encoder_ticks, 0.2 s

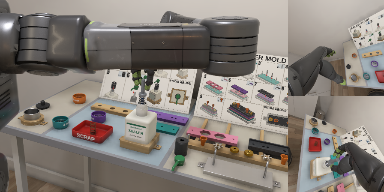R joints 65 101 -65 116 110 -51 -25, 357 -408 215, 1 3 -100, 82 57 3, 30, tips 15 24 125, 24 69 125, 6 69 125, -10 40 66, -21 39 60. L joints 103 -8 -50 68 46 -115 56, 497 -81 472, 0 0 -100, -100 0 0, 96, tips 15 12 123, 21 -106 124, 4 -106 125, -13 -107 122, -28 -104 102. Torso joints 316. Camera -523 -413 516, 93 0 -36, 2 -100 5
2790,3195,1307,3369,3297,1463,1769,30,15,24,125,24,69,125,6,69,125,-10,40,66,-21,39,60,3221,1956,1482,2823,2574,735,2690,96,15,12,123,21,-106,124,4,-106,125,-13,-107,122,-28,-104,102,316

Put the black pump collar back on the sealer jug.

2799,3193,1332,3368,3296,1429,1784,34,15,22,124,24,72,125,6,72,125,-10,41,65,-21,39,60,3221,1956,1482,2823,2574,735,2690,96,15,12,123,21,-106,124,4,-106,125,-13,-107,122,-28,-104,102,316
